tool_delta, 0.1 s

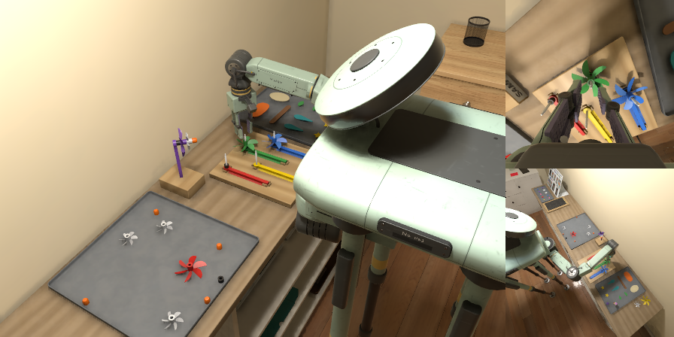R -79 932 1295, 0 100 0, 89 0 46, 28. Base. Camera 1041, -3 65 76, 100 5 0

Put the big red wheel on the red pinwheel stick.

R474481476500500500500 B500500500
